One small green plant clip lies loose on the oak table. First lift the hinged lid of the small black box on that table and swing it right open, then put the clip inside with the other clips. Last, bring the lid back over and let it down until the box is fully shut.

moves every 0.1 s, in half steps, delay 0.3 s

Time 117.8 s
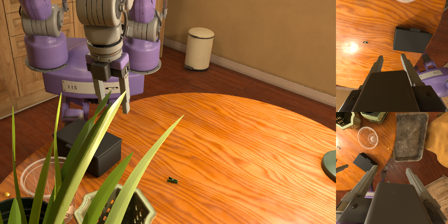C532 R411560388501600500401501488080e404524486 L476602411509598518406502535049e485519503

R479502503 L425560489506518500500
R485502503 L441574492504512498500
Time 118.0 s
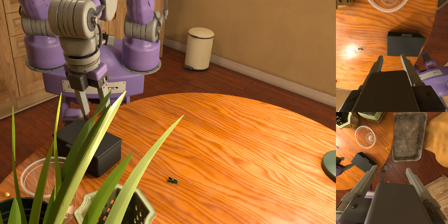C532 R407561388501600500401501488080e402523486 L466607410511597520409501542049e481522498

R490500502 L463570495503506500500
R492500501 L483550499502504501500
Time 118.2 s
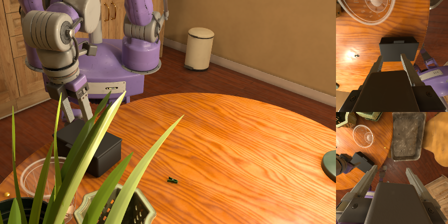C532 R404561389501600500401501488080e402522487 L457612409513597522413501549049e477526493

L496528502
L500510503
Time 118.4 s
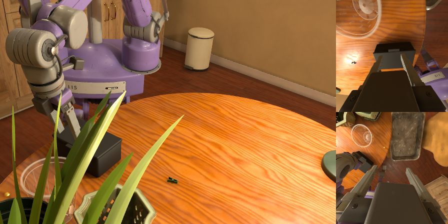C532 R403561389501600500401501488080e401522488 L451621408515596523415501552049e473531489

hold
L501500498
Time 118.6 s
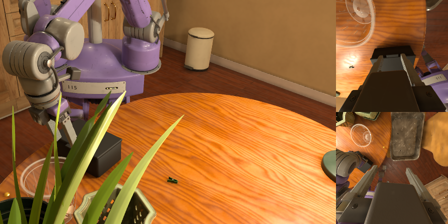C532 R402561389501600500401501488080e401522488 L450625408514596523415500553049e472533487

hold
L503508503
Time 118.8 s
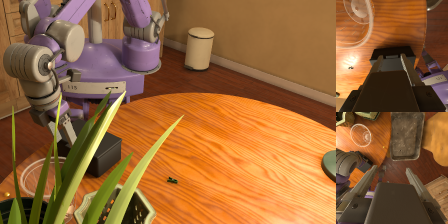C532 R402561389501600500401501488080e401522488 L450626408514596523415500553049e472533487

L505520507
L506528508
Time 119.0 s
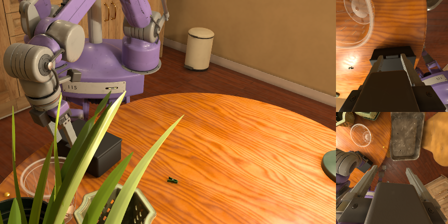C532 R402561389501600500401501488080e401522488 L450626408514596523415500553049e472533487

L506530508501498498500
L505522507
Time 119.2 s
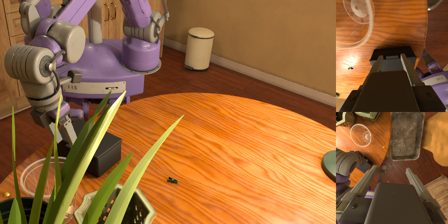C532 R402561389501600500401501488080e401522488 L450627408514596523415500553049e472533487

L500508503500500500500
hold
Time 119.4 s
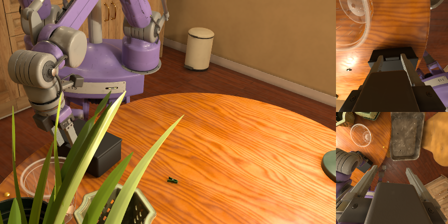C532 R402561389501600500401501488080e401522488 L451631409514596523415500553049e472534486

L500500500500500500497
L500500500500500500496
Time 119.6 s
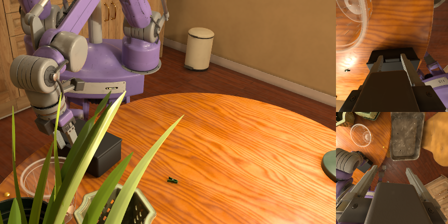C532 R402561389501600500401501488080e401522488 L451633410515596524415500553049e472534486

L500500500500500500509
L500500500500500500497
L500500500500500500497
